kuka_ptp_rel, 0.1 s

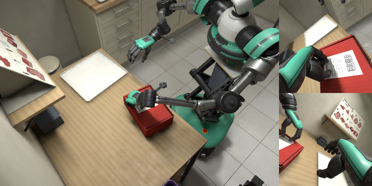R joints 60 56 -54 130 22 -64 58, 537 -112 1014, 48 12 -87, 84 21 50, 67, tips 15 6 125, 21 88 125, 4 88 125, -13 88 122, -27 89 109. L joints 73 23 -48 60 83 -79 -44, 621 91 917, -7 -4 -100, -33 94 -1, 23, tips 15 -28 124, 21 -66 125, 4 -66 125, -12 -67 122, -27 -68 109. Torso joints 234. Base. Camera 824 632 1785, -22 -56 -80, -92 39 -3

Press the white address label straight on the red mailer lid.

R: PTP_REL {A1 -0.01, A2 0.03, A3 0.02, A4 0.12, A5 -0.03, A6 -0.07, A7 0.04}
R: GRIP(67.6)
L: PTP_REL {A1 -2.19, A2 2.57, A3 0.43, A4 6.47, A5 -0.11, A6 -0.08, A7 3.27}
L: GRIP(23.6)
